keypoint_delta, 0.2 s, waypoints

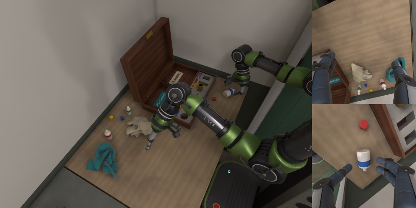R 394 920 810, -12 97 21, -47 -24 85, 55, tips 0 -36 145, 12 36 146, -12 35 146. L 1 784 435, 0 100 0, -81 0 -59, 126, tips 0 75 145, 12 -74 147, -12 -74 147. Base. Camera 983, -3 79 61, 100 3 0

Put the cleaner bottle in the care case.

R497506503503501493499501501t500500500i500500500m500500500 L500500500 B500500500
